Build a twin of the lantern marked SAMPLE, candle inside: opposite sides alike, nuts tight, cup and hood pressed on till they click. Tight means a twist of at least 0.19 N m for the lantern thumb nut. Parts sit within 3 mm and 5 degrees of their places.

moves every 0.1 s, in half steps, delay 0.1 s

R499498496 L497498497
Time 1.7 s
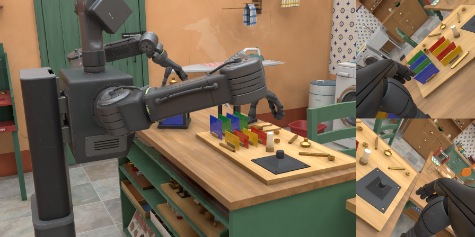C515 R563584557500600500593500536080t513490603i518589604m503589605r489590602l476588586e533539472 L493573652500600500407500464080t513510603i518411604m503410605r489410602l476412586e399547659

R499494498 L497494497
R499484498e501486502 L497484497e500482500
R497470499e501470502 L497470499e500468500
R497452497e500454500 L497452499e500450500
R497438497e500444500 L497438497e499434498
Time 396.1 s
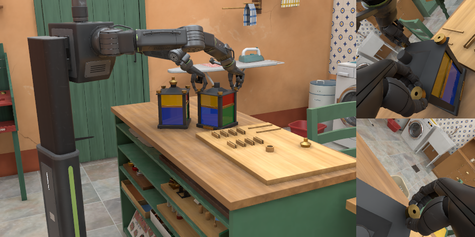C515 R565593729498600499588502548017t511526604i520556605m505556605r492534551l483533546e510526656 L521593726498600500400498497018t514474604i520445605m505442605r492466552l483467547e431540761

R498496501499642496500t501503500i500498500m500499500l501500500 L499496504497640497500t499498500i500501500m500501500
R498496501499642496500t499500500i500501500m500501500r500500501l500500501 L501496504497640497500t500501500i500499500m500499500r500500501l500500501
R496496501499614498500t500500499i500503500m500503500 L500496500494612496500t500502500i500498500
Rt501501499i500504500m500504500l500500501 L499498496494570496500t499502500i500498500m500498500e530492442
R493498498498502501500t502501499i500504500m500504500 L496498495497502497500t499502500i500498500m500497500
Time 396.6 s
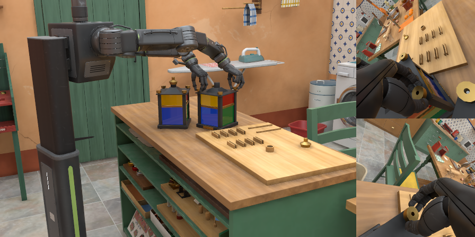C515 R566592730500600500594500466022t508521605i520556605m505556605r492534551l482533546e503530674 L521593728498600501430498572021t515476605i520443605m505442605r492466552l483467547e434544755

R492498496498440501500t502500499m500503500e533476439 L494498496499438498500m500499500
R492498494498394501500m500501500 L492496496500394500500
R490498495500372500500t501500500 L489498493497374499500t500502500e471484553
R490498495500364500500t500501500 L492498494497366497500l500500501e490492520
R493498498503362501500t500499500r500500501l500500501 L496498495497364497500t499502500r500500502
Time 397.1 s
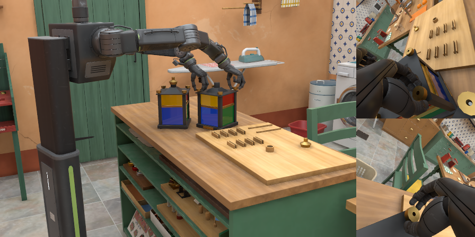C515 R565593730500600499600500500027t511520604i520560605m505559605r492534551l482533547e508527665 L521593727498600502410498544025t514478605i520441605m505440605r492466553l482467548e431540762

R496498499503364501500t502500501i500499500m500500501r500500504l500500503 L499498498499364496500t499499500i500502500r500500503l500500502
R497496499502368499500t502504501i500495500m500496501l500500503 L500496500501366496500t499495500i500505500
R500494500504372499500 L500494500501370496500i500505500
R499496498506384498500t500505500i500495500m500495500 L498494501501382497500t500497500e543498411
R497496499506418498500t500502499i500499500m500498499 L496496501502416499500t500497499i499502499m500503499r500500499
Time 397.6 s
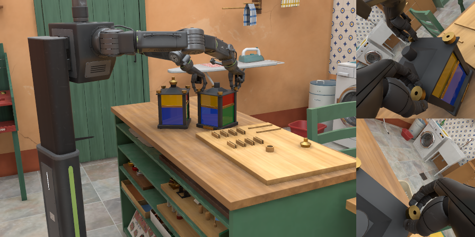C515 R565593730499600497560502580021t513523605i520556605m505557606r492534555l482533550e511531651 L521593727500600499411499455021t513476605i520444606m505440605r492466556l482467550e434540755

R496498499506462498500t500506498i499498499m500498498r500500499 L494496502502462499500t501492498i499504499m500505499r500500498l500500498
R494498502502524499500t500511497i499496499m500496498r500500497l500500498 L494498502502522499500t502488496i499505498m500505498r500500497
R496498501500572500500t500512497i499495499 L494498502500572500500t502491497i499504499m500503499l501500498
R494498502500604500500i499495499m500496499l501500498e503442497 L494498502500604500500i499505499r500500498l501500498e468498571
R494498500502618499500t500512497m500495499r500500498l501501498 L496498501500620500500t501491498i499506499m500503500r500500498
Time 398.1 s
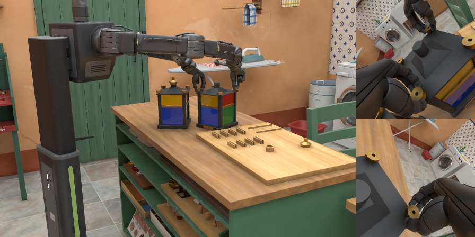C515 R565593730500600499544501590018t513525604i520555605m505555605r492534553l482533548e511534651 L521593727501600500421500439018t513475604i520444605m505444604r492466553l482467548e436540752

R496498499502624499500r500500498 L496498501500626500500t500490497i499508498r500500498l500500498
R497496499501630497500t502511497i500495499r500500498l500500498 L496498501500632500500t500489497m500504499r500500498l500500498
R497496499501636496500t502509497m500494498l500500499 L496498501497634499500t500490497i500507498m500503499
R499496498499640496500t501504499i500498499m500497499e464512617 L499496503497638499500t501496499i500503499m500502499l501500500
R499496498499644496500t499500500i499500500m500501500r500500501l500500501 L499496503497640499500t501501500i499500500m500501500r500500501l500500501
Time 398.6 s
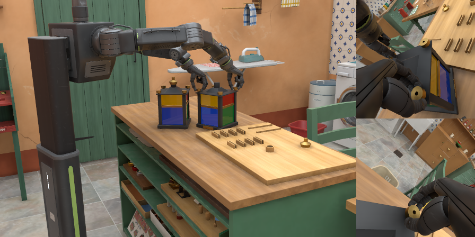C515 R565593730499600500597501525017t512525604i520554605m505556605r492534550l482533546e509525659 L521593727498600501402498521018t512474604i520444605m505444604r492466550l482467545e430541762

R496496499499622498500t499500500i499502500m500502500 L499496498495620497500t500502500i499499500m500499500
R493498498499578498500t500501499i499503500m500503500 L496498495492580496500t500502500i499499500m500498500
R491500499497516499500t501501499i500504500m500503500 L496498495495516497500t500503500i500499500m500497500e507488489
R492500496498450501500t502499499i500504500m500504500 L495498497499450498500t500502500i500498500
R492498496498402501500m500502500e545464404 L493498498502400499500t500502500m500499500e466474572
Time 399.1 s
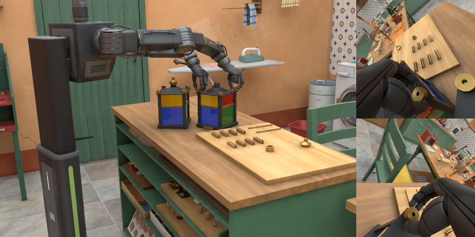C515 R566592730500600500590500457023t510521604i519557605m505558605r492534551l482533547e502530678 L521593727499600500438500579023t513478604i519442606m505442604r492466551l482467546e435543752

R492498496500374500500 L490500495500376500500i500498500e468484558
R491498497501364502500t501499500 L491500492497368497500t500502500i500499500r500500502l500500501e484494528
R491498497501364502500t500499500 L496498495496366495500r500500503l500500503e501498497
R494496500503368501500r500500501l500500501 L499496498498368494500m500499501
R498496501504370499500t501503501i500496500m500495500r499500504l500499503 L500496500501370496500t499496501i501506500r499500503l500500503
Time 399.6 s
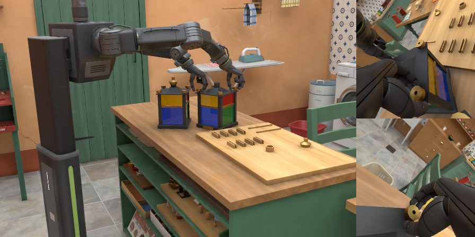C515 R565593730499600498594501534027t512520604i519559605m505560605r492534551l482533547e510525658 L520593727498600500401498512027t513480604i519439606m505441605r492466553l482467547e430540762

R500496500504374499500 L500496500501372497500
R501494497504378499500t501504500i500496500m500495500r500500503l500500502 L498496501501376497500i500506500
R499496498506406498500t500505500i500496500m500501500 L496496501501406497500t500498499i500502499m500501499
R496498499506446500500t500502500i500499500m500499500 Lt501494498i499503499m500504499r500500499l500500499
R494498502504506499500t500506499i500497499m500497499r500500499l500500499 L494498500502506499500t501490497i499505499m500506499r500500497l501500498
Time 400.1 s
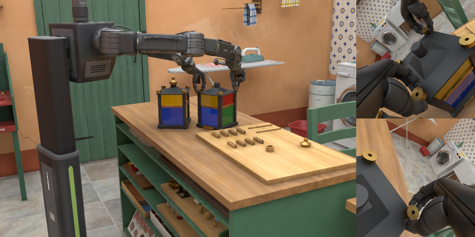C515 R566593730500600499533501594020t513523605i520556606m505556605r492534556l482533550e510535653 L521593727501600499428500431021t512477605i520445605m505441605r491467556l482467550e437541748

R494498500500560500500t501510497i499495498m500494498r500500497l501500498e504464486 L494498500501558502500t501492498i499504499m500504499e482494542
R494496500500598500500t501511497i499494498 L494498502501596502500i499505498l501500498
R492498501502616499500t502511497i499493499m500495499r500500497l501500498e501446510 L494498502500616500500t500492498i499506498m500503499r500500498l501500498
R494496502502624499500l500500498e494464533 L494498502500624500500t499491497r500500498e465502562
R494496502501628497500i499493498m500494498r500500498l500500498 L494498502499630498500t499490497r500500498l500500498
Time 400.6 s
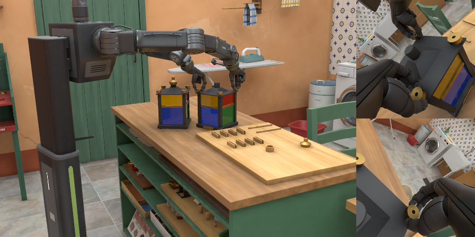C515 R565593729499600499572502569017t511525604i520555605m505554605r492534552l483533547e511527652 L521593726499600500405499470017t514475604i519446605m505444604r492467552l483467547e432540759

R496496501501634497500r500500498l500500498 L497498503497634499500m500503499r500500498l500500498
R496496501499638496500 L497498503497636499500t499491498i500507498r500500498
R496496501499640496500t504511497r500500498l500501498e452520637 L499496504497638497500m500504499r500499498l500499498
R496496501497630497500 L501498502497630497500
R496496501499592496500m499497499r500501498 L499498498494594496500
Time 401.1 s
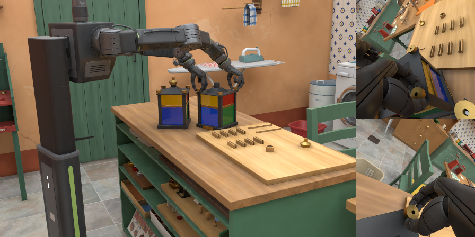C515 R565593729499600500599501483017t512524604i520554605m505553605r492533550l482534544e505528672 L521593727498600502419497558017t513474604i521446605m505444604r492466549l482467544e433543757

R494496502 Lr500499499l500499499
R494496500499520498500 L497498497
hold
R496496499t505513497i500495499r499501499l500501499
Lt497490497i499505499m500502499r500499499
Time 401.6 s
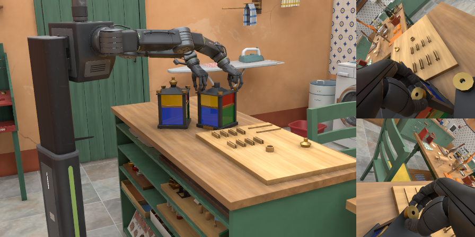C515 R565593730500600500589500454017t511524604i519554605m504553605r492534548l482534544e500531680 L521593727500600500441500581017t514475604i521447605m505445604r492465548l482465543e435544751

hold
Rt505511497 Li499504499
Rt503505498i499497499m500498499 Lt499495499i499502500m500501500
R497498499t500499500i499500500m500501500 Lt501500500i500500499m500501500r500501500e507494496
Ri500501500 L498500501t501501500i500499500m500499500
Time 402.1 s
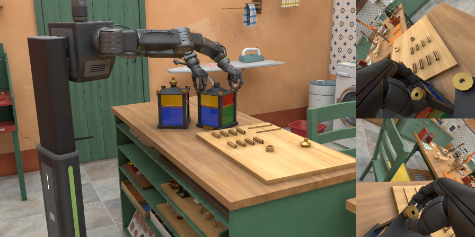C515 R565593730500600500589500453017t511524604i520554605m504554605r491535547l482535543e500531680 L521593727500600500441500581017t513476604i520447605m505444604r492464547l482465543e435544751

Rt500499500i500502500m500502500 Lt500501500i500498500m500498500
Rt501499500i501503500m500502500 Lt500502500i500497500m500497500
Rt501497500i500504500m500504500 L496498499t500503500i500496500m500496500
Rt502496500m500504500r500498502l500499501 Lm500498500
Ri500502500r500499505l500498504 Lt500503500i500497500m500500501r500500501l500500501
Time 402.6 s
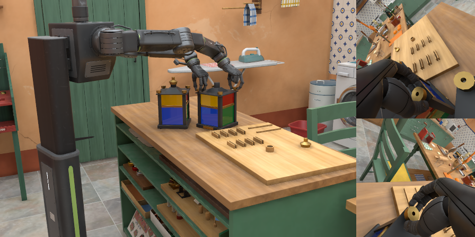C515 R566593730500600500589500454025t511520605i520558605m504557605r491535547l482535543e501531680 L521593727500600500441500581025t514480605i521443605m505441605r492465547l482465543e436543752

Rt501499500m501502500l500499503 Lt499502500r500499504l500501503
Rr500500503 Lt499501500m501500500r500501505
R496498499500474500500r500500502l500500501 L496498501500474500500m500499500r500501503l501501504
R496498499500432500500l500500501 L496498501500432500500m500499500r500500502l501501503e471486560
R495498497500394500500r500500502 L494498500500394500500r500500502l500501503
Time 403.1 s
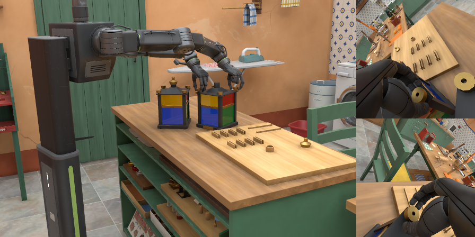C515 R566593730500600500591500459029t512518605i520560605m505560605r491534553l481533547e503529675 L522593727500600500436500577028t513482605i521441605m505440605r492466552l482467547e434543755

R492498496500374500500l501500501e546470387 L491500497499376498500i499499500r500501502e476464556
R491496497501368502500r500500502l501500501 L489500493497372497500r500500502e486482528
R491496499501368502500l500500501 L494498494497370497500r500500502l500500501e502512493
R494496500503370501500l500500501 L499496496497370497500e515520468
R498496501504372499500t500506500i500495500m500495500l500499502 L500496500499370496500t500494500i500504500m500505500
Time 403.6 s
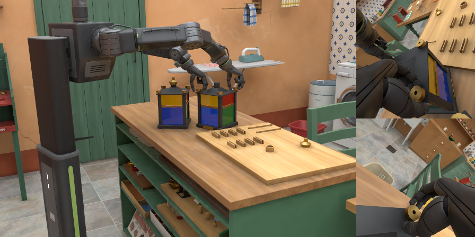C515 R565593730499600498591502542029t512518605i520560605m505560605r491534555l482533548e510526655 L520593727498600500400498503029t513482605i520440605m505440605r492466555l482468550e431540761

R500496500504374499500 L501496502501372496500
R502496499504378499500i500495500m500495500 L498496501501376497500t500494500i500504500m500505500
R497496499506406498500 L496494499501406497500t500498500i500504500m500504500
R496498499506446498500t500505498 L494496500502446499500t500500499i500504501m500501500
R494498500504506499500t501509498i499496499m500497499r500500498l501501498 L494498502503506501500t500496499i501500500m500502499e502494499
